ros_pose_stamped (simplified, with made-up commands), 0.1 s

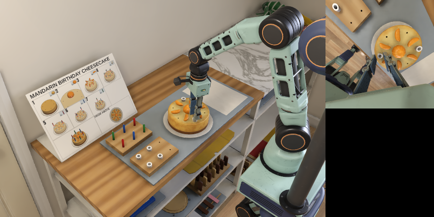R 419 2 123, 0 0 -100, 90 -44 0, 27. Base. Camera -165 855 1016, 51 -57 -65, -74 -67 1
pose: {position: {x: 0.4194, y: 0.0020, z: 0.1230}, orientation: {x: 0.850, y: 0.528, z: 0.001, w: 0.000}}
gripper: {position: 0.0265}
base: {forward: 0.0000, left: 0.0000, turn_left: 0.000}

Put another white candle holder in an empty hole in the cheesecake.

pose: {position: {x: 0.4254, y: 0.0298, z: 0.1399}, orientation: {x: 0.874, y: 0.486, z: 0.001, w: 0.000}}
gripper: {position: 0.0327}
base: {forward: -0.0002, left: 0.0001, turn_left: 0.000}
